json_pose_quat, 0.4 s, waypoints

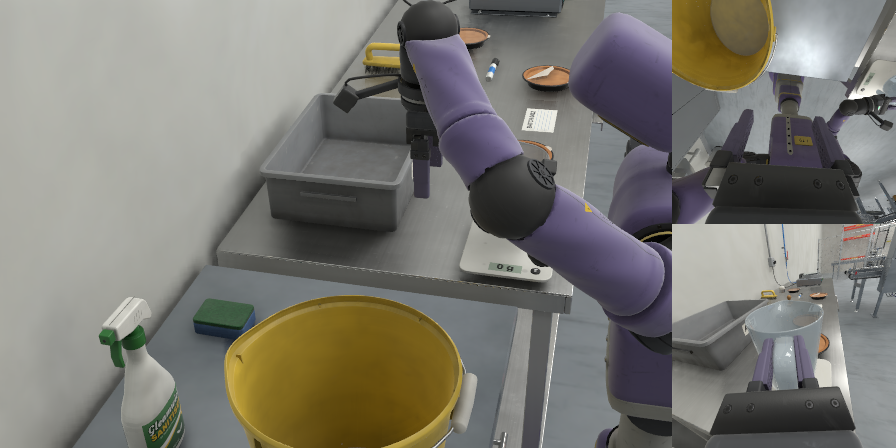R 239 -365 184, 31 -95 8, -95 -31 0, 22. L 319 74 442, 0 0 -100, 0 -100 0, 68. Camera 139 945 942, 28 -79 -54, -95 -29 -6
{"right": {"position": [0.239, -0.365, 0.184], "rotation": [0.434, 0.548, -0.398, 0.594], "gripper": 0.022}, "left": {"position": [0.319, 0.074, 0.442], "rotation": [0.001, -1.000, 0.000, 0.001], "gripper": 0.068}}

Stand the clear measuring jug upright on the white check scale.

{"right": {"position": [0.240, -0.364, 0.175], "rotation": [0.432, 0.550, -0.396, 0.596], "gripper": 0.000}, "left": {"position": [0.319, 0.073, 0.441]}}
